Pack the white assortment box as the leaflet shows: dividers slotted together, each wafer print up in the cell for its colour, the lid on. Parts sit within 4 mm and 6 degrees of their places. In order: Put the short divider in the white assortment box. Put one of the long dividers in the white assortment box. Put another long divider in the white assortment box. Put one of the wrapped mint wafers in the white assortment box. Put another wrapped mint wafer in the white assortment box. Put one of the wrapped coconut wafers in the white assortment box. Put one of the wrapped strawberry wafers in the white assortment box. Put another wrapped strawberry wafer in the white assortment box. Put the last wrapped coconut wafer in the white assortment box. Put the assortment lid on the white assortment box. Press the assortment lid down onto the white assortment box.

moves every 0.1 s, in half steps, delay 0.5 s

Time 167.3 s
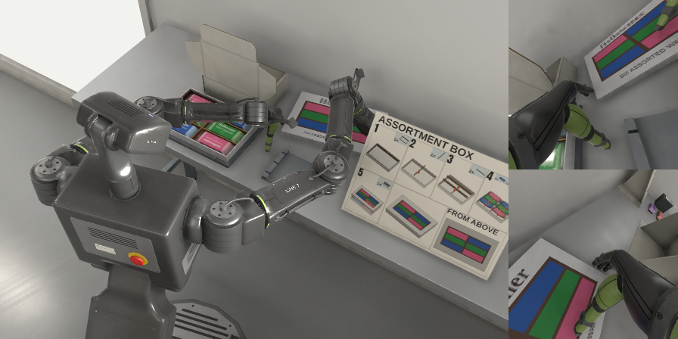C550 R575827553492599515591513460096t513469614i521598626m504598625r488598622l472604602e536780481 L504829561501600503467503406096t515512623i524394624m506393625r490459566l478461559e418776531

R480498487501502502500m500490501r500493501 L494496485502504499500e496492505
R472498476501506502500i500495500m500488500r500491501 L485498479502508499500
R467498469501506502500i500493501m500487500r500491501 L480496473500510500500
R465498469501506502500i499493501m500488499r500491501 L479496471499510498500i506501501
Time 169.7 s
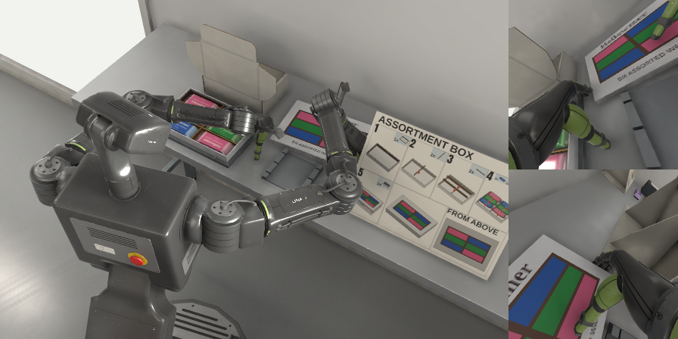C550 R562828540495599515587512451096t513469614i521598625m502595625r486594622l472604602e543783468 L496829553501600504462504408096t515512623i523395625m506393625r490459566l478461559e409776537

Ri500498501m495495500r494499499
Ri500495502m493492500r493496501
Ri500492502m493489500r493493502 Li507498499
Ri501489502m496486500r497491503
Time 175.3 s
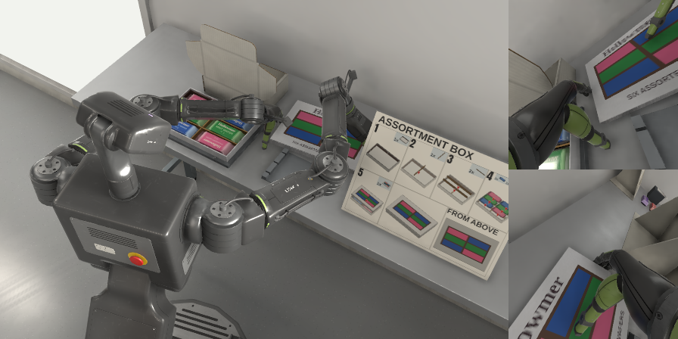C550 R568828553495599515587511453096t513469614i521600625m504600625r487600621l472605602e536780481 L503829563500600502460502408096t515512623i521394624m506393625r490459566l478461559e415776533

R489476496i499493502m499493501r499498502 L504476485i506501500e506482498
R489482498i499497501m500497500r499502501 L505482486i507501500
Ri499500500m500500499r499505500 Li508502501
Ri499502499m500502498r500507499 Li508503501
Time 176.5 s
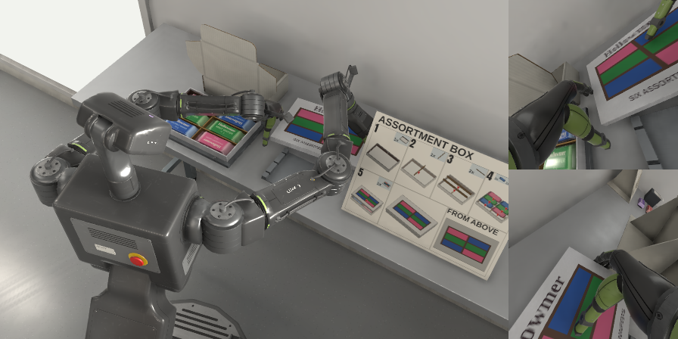C550 R568822551495599515587512453096t513469614i521603624m504603624r487604621l472605602e537778479 L503823562500600503461502408096t515512623i524399625m506393625r490459566l478461559e415772534

Ri498493502m498490500r498494503 L506494488
Ri498497501m498494499r498498502 Li506497499
Ri499501500m499498499r499502500
Ri500504499m501501498r501505498 Li506499500
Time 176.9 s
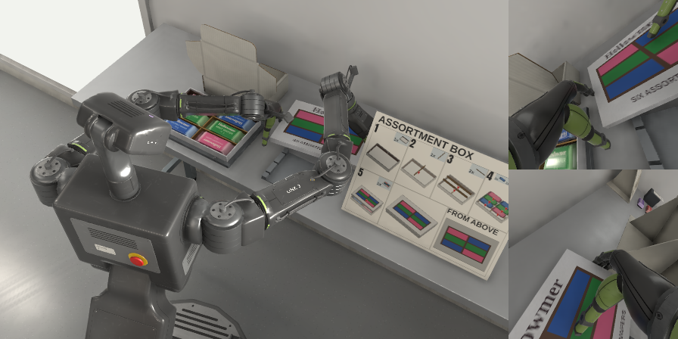C550 R569822550495599515587511453096t513469614i522596625m505597625r488597620l472605602e538778479 L502823562500600503461502408096t515513623i524404627m506393625r490459566l478461559e415772534

Ri502505498m503501498r503505496 Li506501500
Ri504505498m504499498r505505496
Ri504503498m504494500r504501497 Li505501500
Ri503496500m502489501r502494500
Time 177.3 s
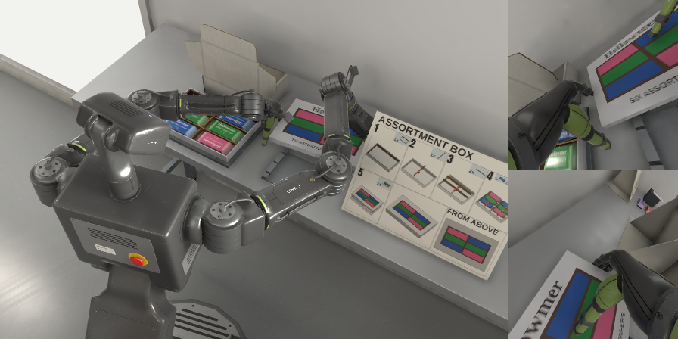C550 R569822550495599515587511453096t513469614i520594627m503594626r486594624l472605602e538778479 L502823562500600503462502408096t515513623i523402626m506393625r490459566l478461559e415772534

Ri499490502m499488503r499488503 Li503500500
Ri497488503m495489503r498489504
Ri494492503m493489503 Li503501500
Ri494493502m493487502
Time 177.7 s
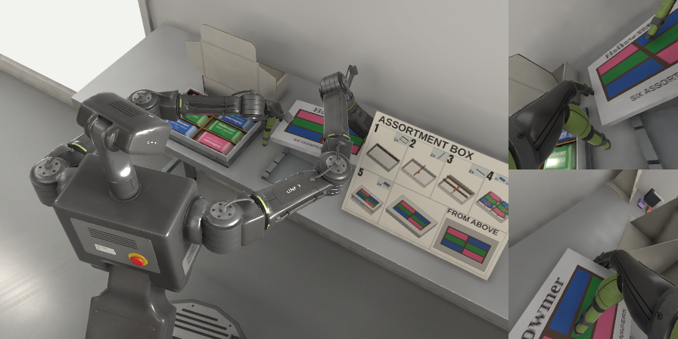C550 R568822551495599515588512453096t513469614i522602624m505602623r489603620l472605602e538778479 L503823561500600503461502408096t515513623i525402626m506393625r490459566l478461559e415772534

Ri495493502m495487501
Ri498493501m499488499 Li505500501
Ri502495501m503493499r501496500 Li505501501
Ri506500499m507496498
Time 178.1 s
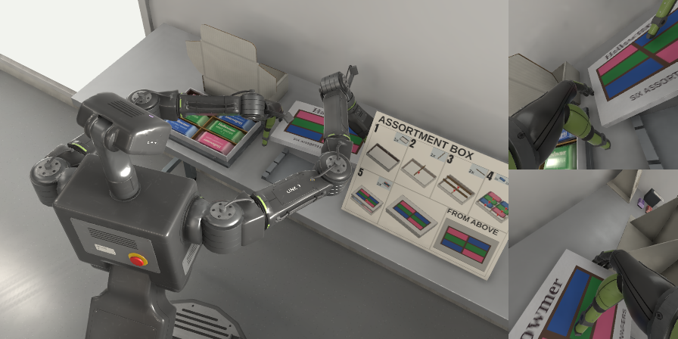C550 R569822551495599515587511453096t513469614i523598625m506599625r489599621l472605602e538778479 L502823562500600503461502408096t515513623i523402626m506393625r490459566l478461559e415772534

Ri509505498m508499497 Li506501500
Ri509506497m508499497 Li506499499
Li506497499
Ri499500500m500496501
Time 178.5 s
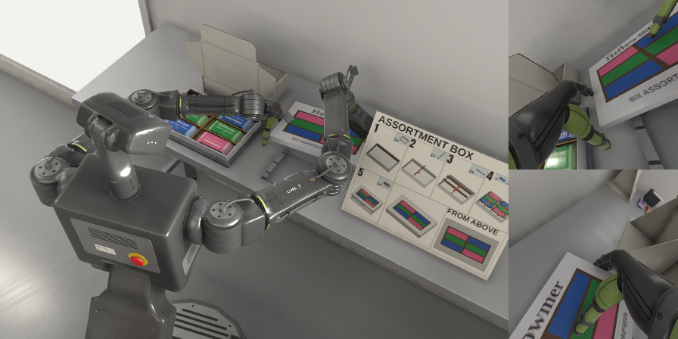C550 R569822550495599515587511453096t513469614i517595626m500596627r487596622l472605602e538778479 L502823562500600503461502408096t515513623i522403626m506393625r490459566l478461559e415772534

Ri494497502m493493503 Li505500501
Ri494496502m492493504
Ri496497501m492492504 Li505500500
Ri496494501m493489503 Li505498499
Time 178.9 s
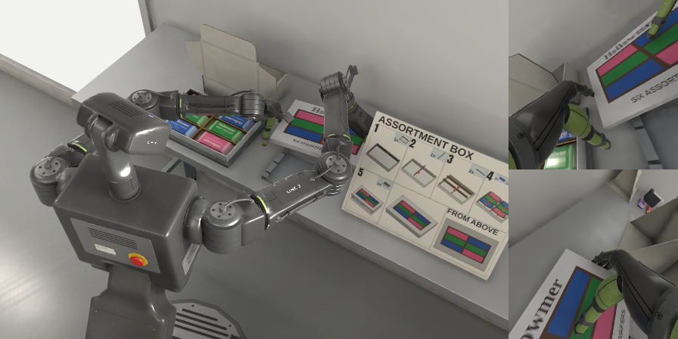C550 R569822551495599515588511453096t513469614i526600624m508599624r489599621l472605602e538778479 L503823562500600503461502408096t515513623i523405627m506393625r490459566l478461559e415772534

Ri496493501m496487500 Li505495498
Ri496491501m499489499 Li506491497
Ri499492502m503494499 Li506489496
Ri501493502m507497498 Li507489496
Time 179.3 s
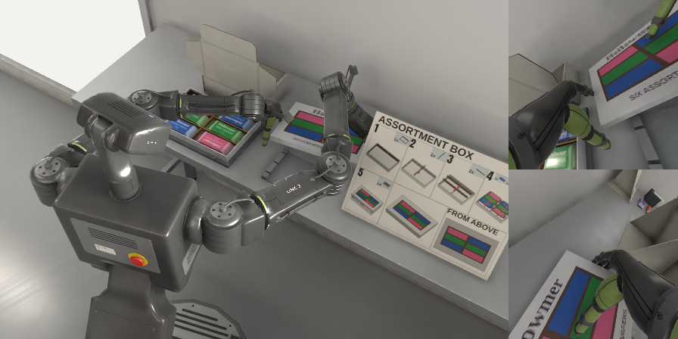C550 R568822551495599515588511453096t513469614i523600625m505600625r488600621l472605602e538778479 L503823562500600503461502408096t515513623i523403627m506393625r490459566l478461559e415772534

Ri504494502m508499498 Li507489496
Ri505495501m508500497 Li507490496
Ri505498500m505498497 Li507491496
Ri504501499m500497499 Li507492497
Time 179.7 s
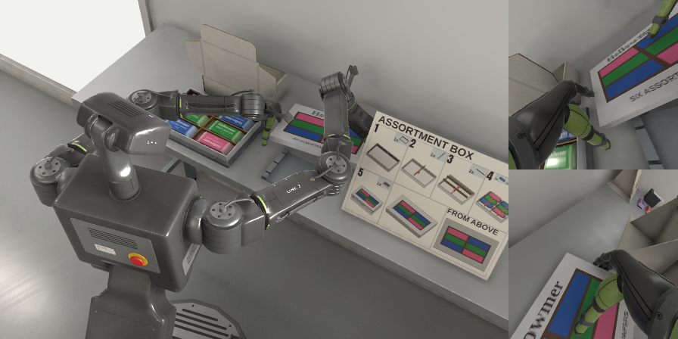C550 R569822550495599515588511453096t513469614i518596625m500597627r487597621l472605602e538778479 L502823562500600503461502408096t515513623i523404627m506393625r490459566l478461559e415772534

Ri501502498m494496501
Ri496501499m492494504
Ri492497499m492493504 Li506499499
Ri492493501m492492504 Li506501500
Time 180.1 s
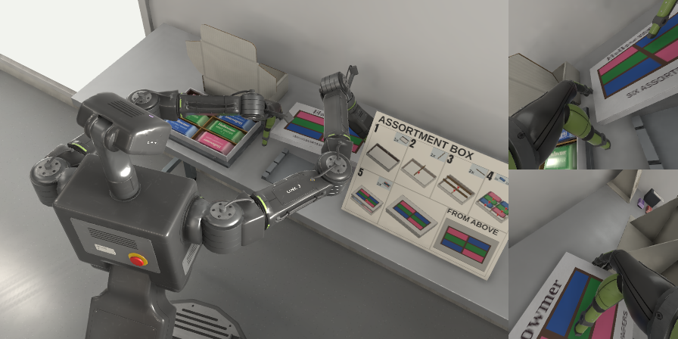C550 R569822550495599515587511453096t513469614i522597626m508598625r489597621l472605602e538778479 L502823562500600503461502408096t515513623i523396625m506393625r490459566l478461559e415772534

Ri493490502m495489502 Li506502501
Ri497493502m500488500 Li506500500
Ri502493503m505491499 Li506500500
Ri507493503m508496498
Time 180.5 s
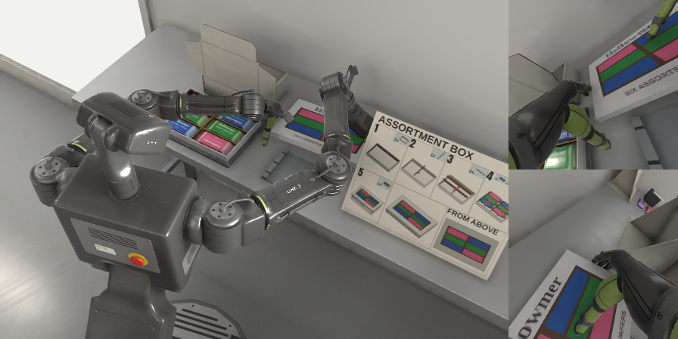C550 R568822551495599515587512453096t513469614i524601624m505600624r488599621l472605602e538778479 L503823562500600503461502408096t515513623i524389622m506393625r490459566l478461559e415772534

Ri508493503m508498498
Ri508493501m508500497 Li507502500
Ri507500499m504499497
Ri503507497m499498498 Li507501500
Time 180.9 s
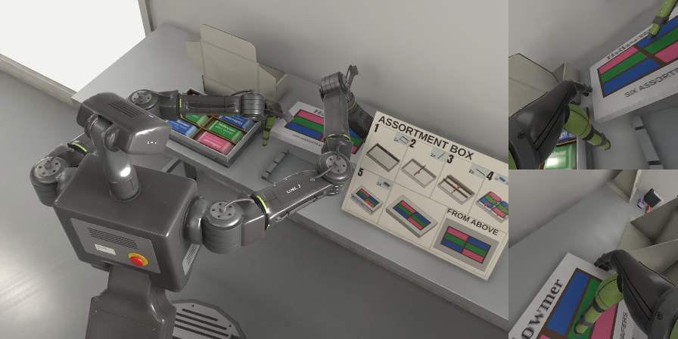C550 R569822550495599515587511453096t513469614i515597625m499597627r487597621l472605602e538778479 L502823562500600503462502408096t515513623i523392623m506393625r490459566l478461559e415772534

Ri497507497m492497500
Ri492505497m492494503 Li506501501
Ri493497500m492493504
Ri497494502m493492504 Li506502500
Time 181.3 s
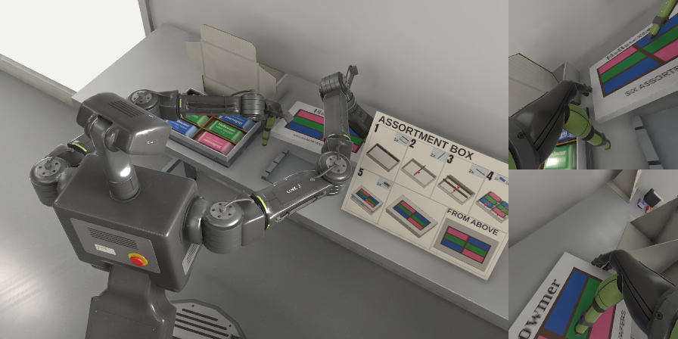C550 R569822550495599515587511453096t513469614i524597627m509598625r489597621l472605602e538778479 L502823562500600503462502408096t515513623i523393624m506393625r490459566l478461559e415772534

Rm496491503 Li506502500
Rm501488502 Li506502500
Ri501495502m505487500 Li505502500
Ri502493502m508491499 Li505504501
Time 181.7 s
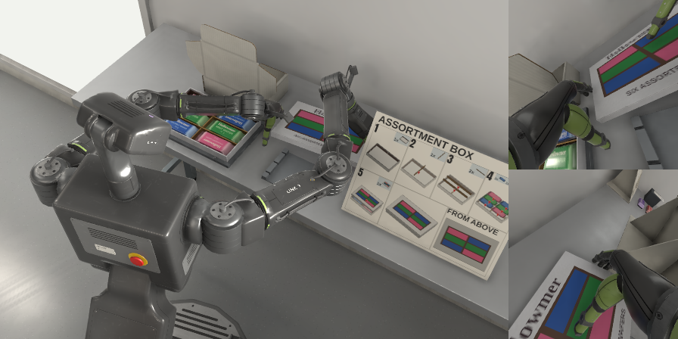C550 R568822551495599515587512453096t513469614i524604623m504600624r488600621l472605602e538778479 L503823562500600503461502408096t515512623i524393624m506393625r490459566l478461559e415772534

Ri502492502m508494499 Li505506502
Ri501493501m508497498 Li505507503
Ri499497500m504498498 Li505506502
Ri497501499m498499498 Li505502500
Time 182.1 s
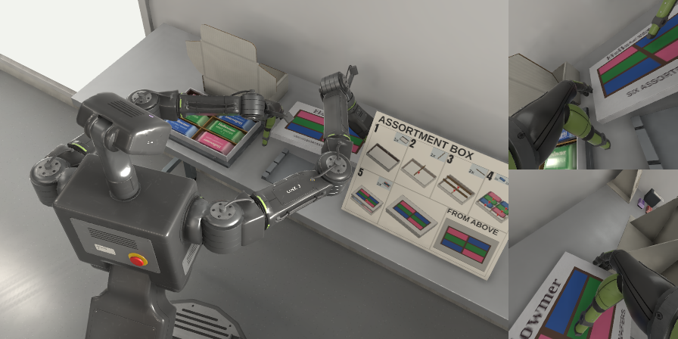C550 R569822551495599515588511453096t513469614i520599625m499599627r487599621l472605602e538778479 L502823562500600503461502408096t515513623i524395624m506393625r490459566l478461559e415772534

Ri495503498m492498498 Li505499499
Ri494502498 Li505496499
Ri495499499m492494500 Li505499500
Ri499497500m493492502 Li505500500
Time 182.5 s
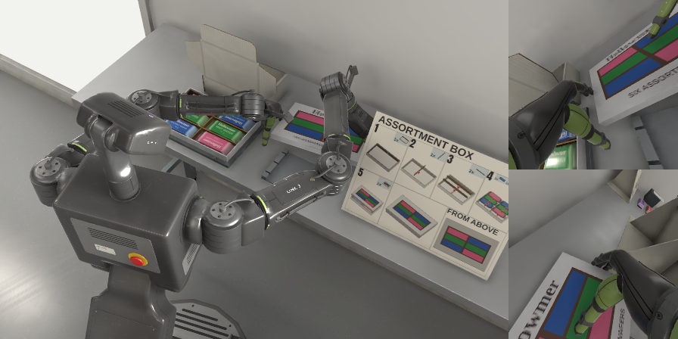C550 R569822550495599515587511453096t513469614i523596626m509597626r489598621l472605602e538778479 L502823562500600503462502408096t515513623i523401626m506393625r490459566l478461559e415772534

Ri504494502m496491503 Li505500500
R482496493i508493503m500492504 L497496482
R473496480501502502500i508493503m505491503 L490496473500506497500
R470498473i507492503m508489502 L485496466500508497500
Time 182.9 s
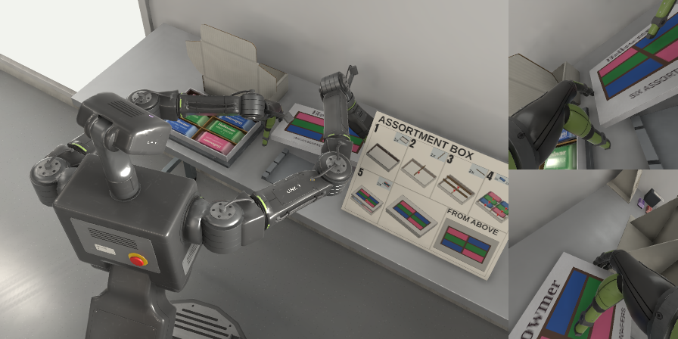C550 R568822551495599515587511453096t513469614i518600624m504600623r488599621l472605602e538778479 L503823562500600503461502408096t515512623i524402626m506393625r490459566l478461559e415772534

R469498471501502502500i503494502m507488500 L484498465499508498500
R469498471501504502500i497496501m507491499e514496475 L483498468499508498500i505499500
R467498472i492501499m503496498e515482476 L483498468499508498500
R471502477500502503500i492508497m499500497e511484482 L487500470499508498500
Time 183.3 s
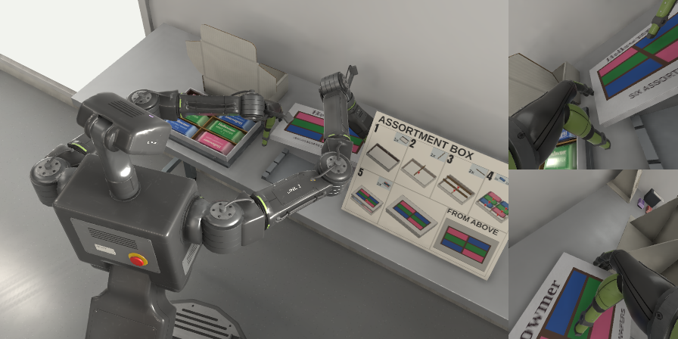C550 R568822550495599515588511453096t513469614i521597625m499599626r487599621l472605602e538778478 L502823561500600503461502408096t515512623i523402626m506393625r490459566l478461559e414772534

R474508482i492507497m492501497e506498488 L491506474
R482510489i493507496m492499497e502504493 L496510481i505499499
R488512497i499498500m492495499e500504497 L499512488500506500500
R496508498i504496501m494492501 L494508495
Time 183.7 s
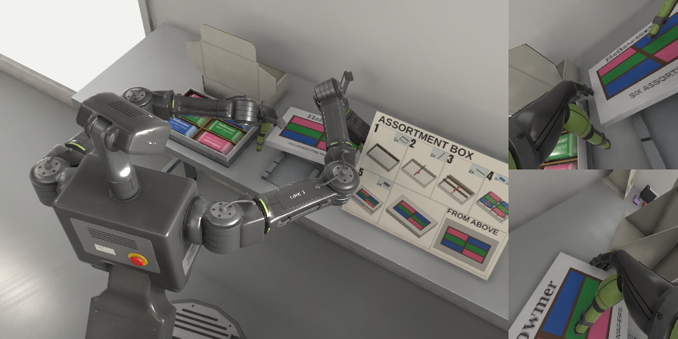C550 R564822543496599515586511451096t513469614i527595627m508596627r489597621l472605602e542779472 L498823556501600503460503409096t515512623i523401626m506393625r490459566l478461559e410772537

R502502496i505495502m498490503 L486502501i505501500
R507500492i503497501m502493504 L487498510497504500500i504503501
R510500490m506493504 L494500519496504501500i502504502
R508498487498502504500m508497503 L505500526494502502500i500504501
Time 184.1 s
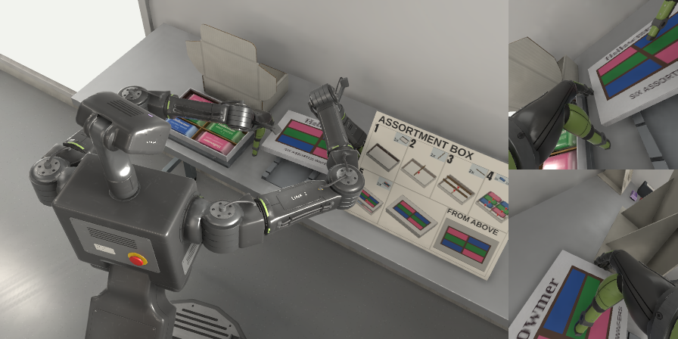C550 R560824539496599515586511450096t513469614i517602624m503601623r488600621l472605602e544777468 L495825552501600503458503409096t515512623i523400626m506393625r490459566l478461559e407773539

R501498482495500504500m505502500 L514498529494500505500i498498500
R496500478491500504500m500505498 L519496529494500505500i497493498
R491500477489500506500 L519498529492500503500i497491498
R491498484494500505500m497503498 L510498520494500502500
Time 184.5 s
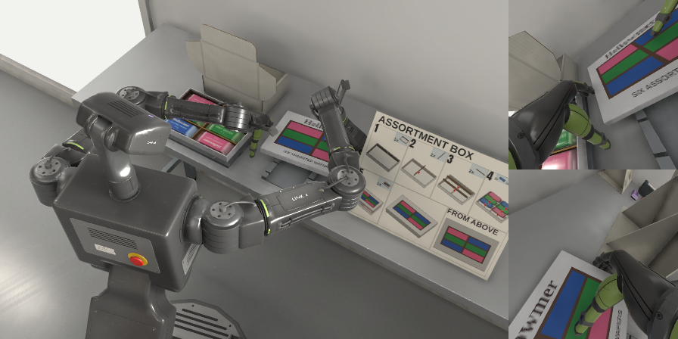C550 R562825538495599515586512450096t513469614i521598625m500594625r488594622l472605602e545777467 L493826553501600502457503410096t515513623i527401626m506393625r490459566l478461559e405774540

Li499497499
L497496500
hold
R497498500
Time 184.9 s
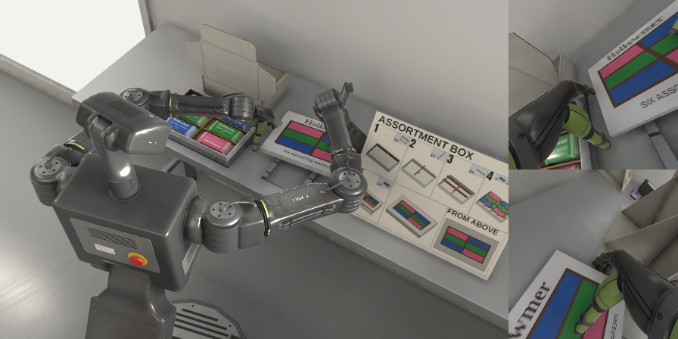C550 R562826535493599511586512450096t513469614i521597625m507594627r489593622l472605602e545777465 L496826559498600497456497410096t515513623i526399626m506393625r490459566l478461559e408774538

hold
hold
hold
R492498503499496498500 L501498494500498500500
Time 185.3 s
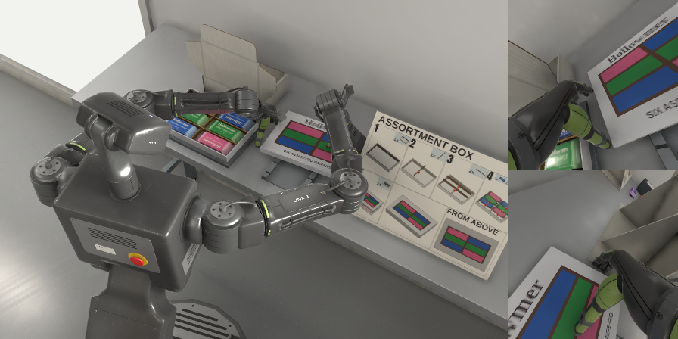C550 R562826533490599508585513449096t513469614i521597625m504597625r489593622l472605602e546777465 L498827562497600495456494410096t515513623i524394624m506393625r490459566l478461559e411774536

R486500508499492498500 L505498494
R486500511500490500500 L507498492501498502500
R487500510500490500500 L507498492503496500500
R486500511500490500500 L507498490502496499500
R484500512500492500500 L507498490t501500500
R486500511500494500500i500498501 L506498491i502500500
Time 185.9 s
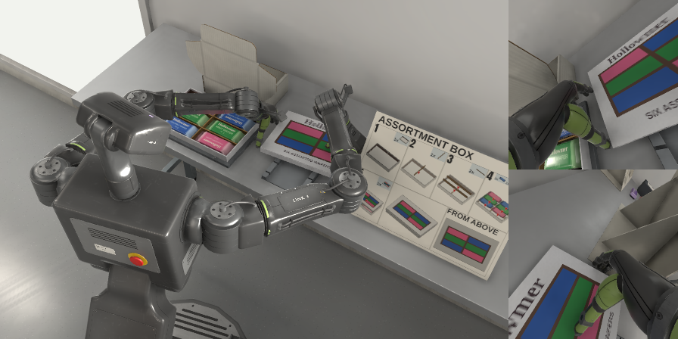C550 R561826533491599508586512451096t513469614i521597625m504597625r489593622l472605602e545777465 L499827561497600495457494410096t515513623i524394624m506393625r490459566l478461559e411774536

R489496506i500495502m501497501 L504494492t504500500i504500500
R489478498504500499500i500492502m501494501 L503478490502502499500t505500501i504500500
R484460492506502498500i500489502m501492501e507480490 L499460486505504496500t506499501e497476502
R469454481507504500500i500488502m501490501e509468486 L485454476506506495500i505499500
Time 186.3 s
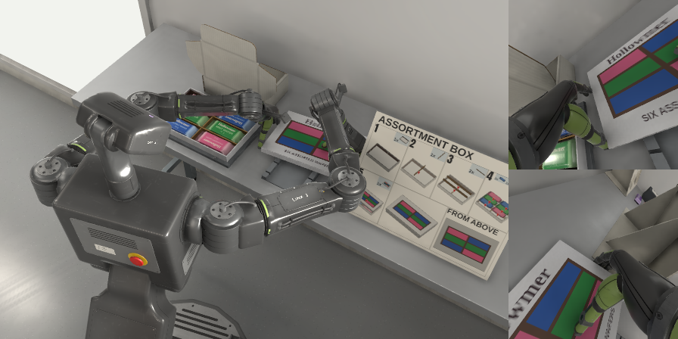C550 R559826535490599506590511457096t513469614i521599625m504599625r488597621l472605602e545777466 L500827560497600496460495409096t512512623i521394624m506393625r490459566l478461559e413774535

R449460468507504500500i500489501m500490500e512464476 L466462468504508495500t507499501
R431470461506506498500m500490500e512464476 L451474461504510495500t508499501i506498500
R420480460504506499500i499492500m499491499 L443482460504510495500i507499500
R413486467504506499500m499492499 L436486468503510498500t509500501
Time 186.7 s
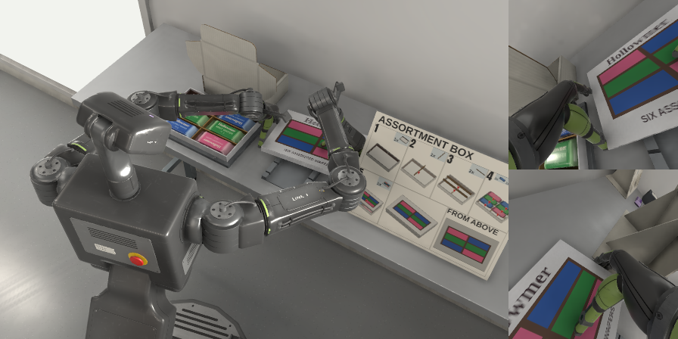C550 R558824535492599507590511458096t513469614i521599625m504599625r488598621l472605602e545777466 L500824560497600497460495408096t512513622i521395625m506393625r490459566l478461559e414774534

R410488482i498493501m499493499 L431488481502510499500i507500500
R408492506503502500500m499494499 L428492501t509500500i507500500
R406494527502502503500i499493502m500495500e473434557 L427494519499506498500t509500500i507500500e425496523
R409496542i501492502e461416569 L427496532t509500500e424496519
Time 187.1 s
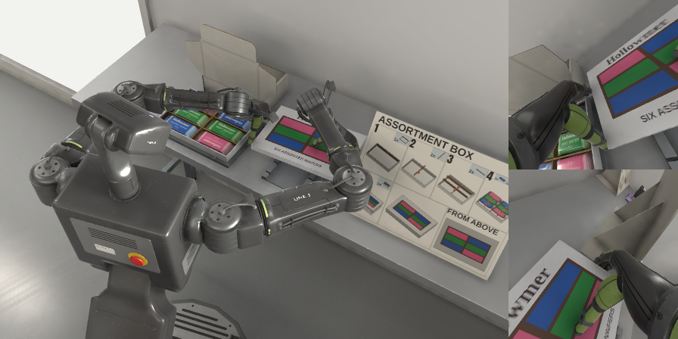C550 R549817528495599512588510454096t513469614i521597625m504596626r488596621l472605602e547770461 L491818556499600501456501410096t512512623i521394624m506393625r490459566l478461559e405769540

R414494549i502490503m502494501e452430573 L430496537i507501500e427498512
R414496549i502489502m502492501e445444573 L431498538t509501500e428502506
R415496550501500502500i502487502e435442573 L433496537e427502502
R415496550i501491501m501490501e431454571 L433496537t509500500e427502499
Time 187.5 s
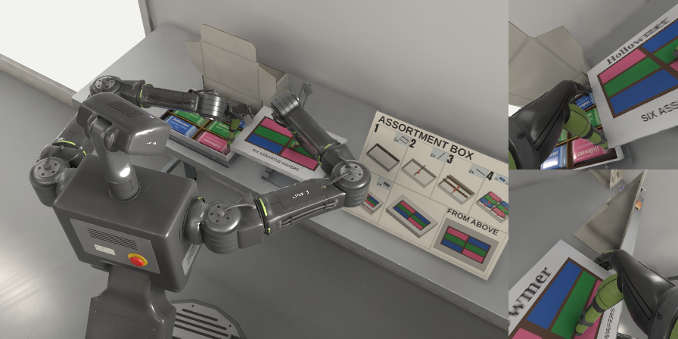C550 R532816526496599514587510452096t513469614i520598625m503598625r488596621l472605602e547768463 L476816555500600503453503412096t514512623i523393624m506393625r490459566l478461559e389769546

R414496552i500493501m500490501 L433498540t510500500e430502497
R412496553i498495500m499490500e429486565 L433498540
R414498552502500503500i497495500m498490500e424484562 L434498539t510500500i505501500
R417496549i497495500m498490499 L436498538
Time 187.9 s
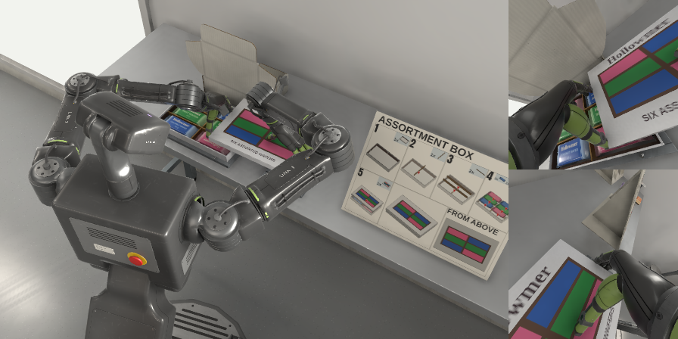C550 R516816535496599514587510451096t513469614i522598626m505598625r489597621l472605602e538753477 L459816565500600503453503412096t515512623i524394624m506393625r490459566l478461559e372768549

R420496547i497493501m498490499 L439496535500504497500t509500500
R431498541i499492501m499491499 L451496529t508500500i504500500
R444496532i500490502m500490499 L464498519
R466496518i502489502m502490499 L485498506t507500500i504501500
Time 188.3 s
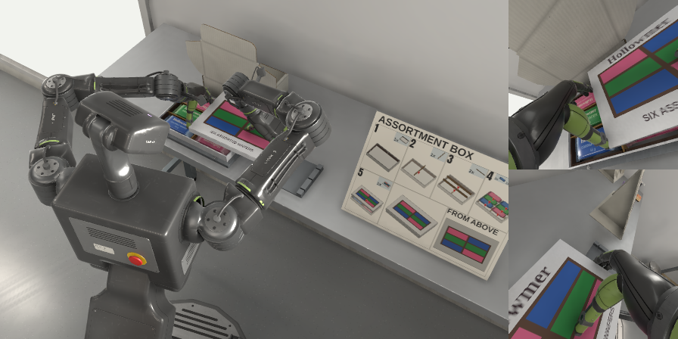C550 R500816545497599513587510451096t513469614i521599625m504598626r489597621l472605602e524746491 L443816576500600503452503412096t516512623i525394624m506393625r490459566l478461559e356769548

Ri503488503m503490500 Lt506500500i504502501
R491498502i504488502m504490500 Li503503501
Ri503488502m503491501 Lt504499500i503505501
Rm501491501 L512498489500504500500t503499500i504505501
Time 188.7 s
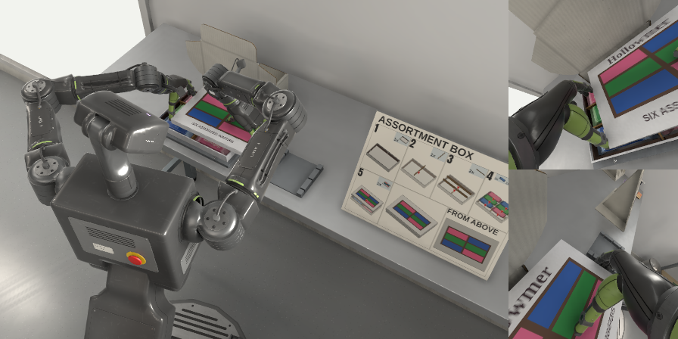C550 R487816554497599514587510451096t513469614i519599625m502598625r488597621l472605602e510746501 L430816584501600503452503412096t516513623i524394624m506393625r490459566l478461559e343769544

R491496502501500502500i499490501m498493502 Li505505502
Ri496492500m496494501 Lt502497501i505508503
Ri494494500m494495500 Lt501497501i505507502
Ri494495500m494495499 Lt504498501i506506501
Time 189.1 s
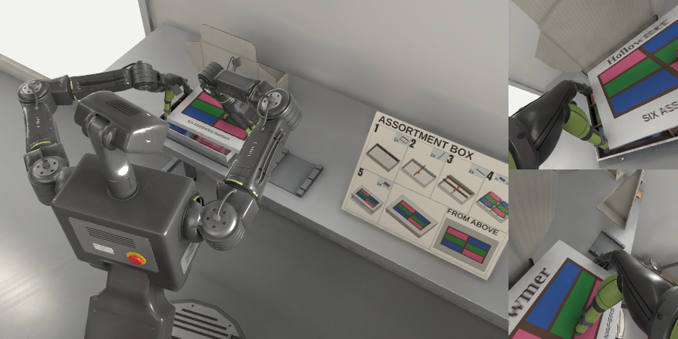C550 R485816555496599514587510451096t513469614i523597626m506596625r489596621l472605602e507747502 L428816586501600503452503412096t515513623i523396625m506393625r490459566l478461559e341770544

Rm497496498 Lt501498501
Ri501495501m501496498 Li506502500
Ri505494501m505496499 Lt504499500
Ri508493502m508495500 Lt505500500i506504501
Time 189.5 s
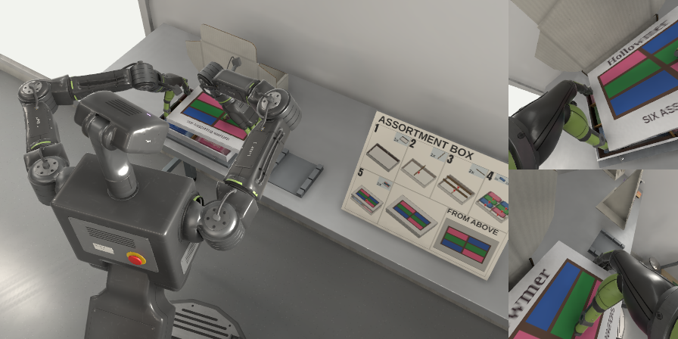C550 R484816555497599514586510450096t513469614i521596625m504596626r488596622l472605602e507747503 L428816586501600503452503412096t514513622i522400626m506393625r490459566l478461559e341770544

Ri507492502m508494501 Li506505502
Ri507491502m506493502 Lt504501500
Ri503489502m502492503 Li506504501
Ri498489502m497491503 Li507502500
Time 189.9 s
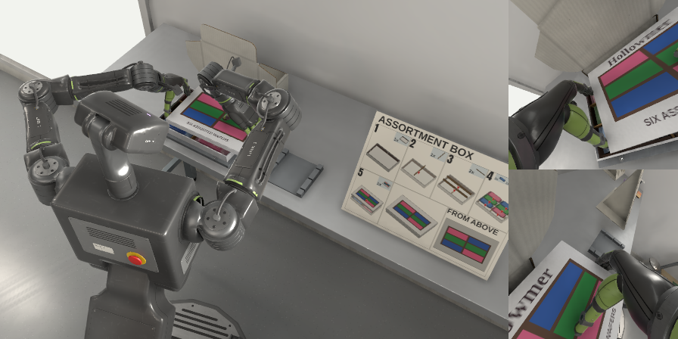C550 R484816555497599514586510451096t513469614i517598625m501598624r488597621l472605602e507747503 L428816586501600503452503412096t513511623i523401626m506393625r490459566l478461559e341770544

Ri493488501m492490501 Lt502501499i507500499
Ri492488501 Li507499499
Ri492490500m493492498 Lt503501499
Ri494491500m495495498 Lt505501500i507500500
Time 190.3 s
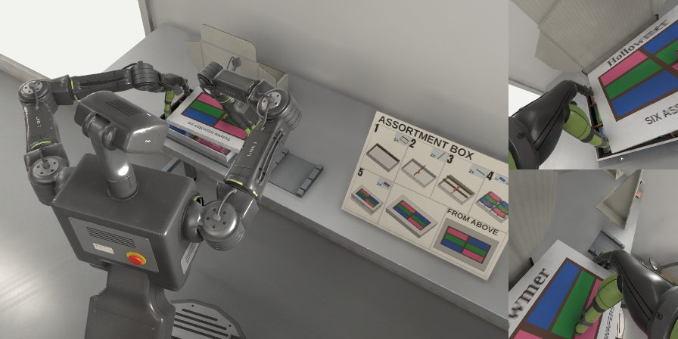C550 R484816555497599514586510451096t513469614i526598626m510598625r489597621l472605602e507747503 L428816586500600503453503412096t516511623i522402627m506393625r490459566l478461559e341770544

Ri498492500m498498497 Lt503500500i507501501
Ri504492501m503498498 Lt504499500i506502501
Ri508492502m508497499
Ri508491503m508496501 Lt505498500
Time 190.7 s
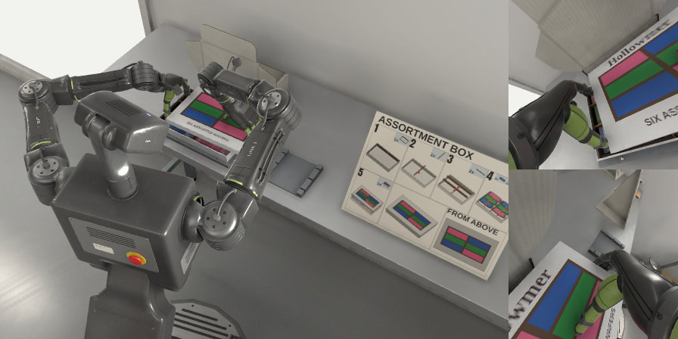C550 R485816555497599514586510450096t513469614i519596626m502596627r488596621l472605602e507747503 L428816586500600503453503412096t514511622i523401626m506393625r490459566l478461559e341770544

Ri507490503m508495502 Lt502498501i505502500
R482498506501500504500i506488503m505493503 L502494496498506501500t503498501
R462498516500502510500i502487502m500492503 L483488508496508505500t499498500i505502500
R447500522500504513500i498489501m494491503 L469484515496508508500t502499500
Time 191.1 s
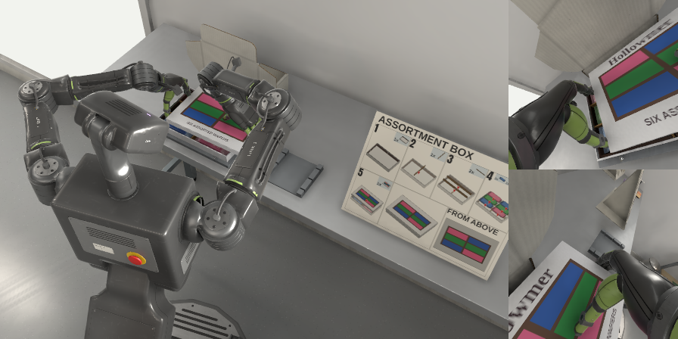C550 R484816555497599514586510451096t513469614i517598624m501598624r488597621l472605602e507747503 L428816586500600503452503412096t515510622i524401626m506393625r490459566l478461559e341770544

R442502523498504511500i493493500m492491501 L468486517496510508500t500499500i505503501
R452508516498502511500i492496500m493491499 L477494509498510507500t502500500i505505501
R472516509i492495499m493495498 L492510499498508504500t500499500
R484518502i494495499m495498497 L501518492t505500500
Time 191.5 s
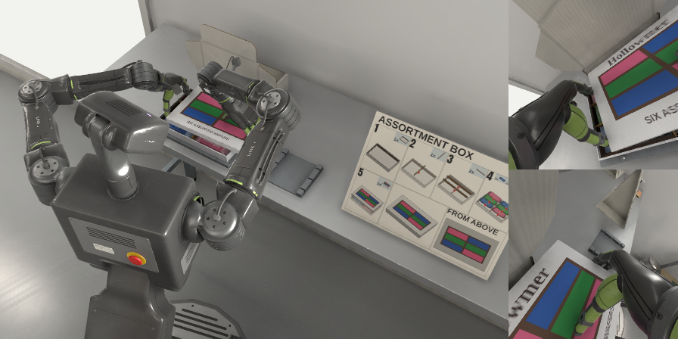C550 R483816556495599513586511450096t513469614i526598626m510598626r489597621l472605602e506747503 L426816587499600502452502412096t516509623i523400626m506393625r490459566l478461559e341769544

R482510499i499495500m499499497 L499512486i505505501e493500498
R476500498i505493502m505498498 L492504486t501499501i505506502
R473498497503500500500i508491503m508495499 L489502486500504497500t504499501i505506502
R478504497503500498500i508491503m508492501 L492512486501504494500t503499500i505505501
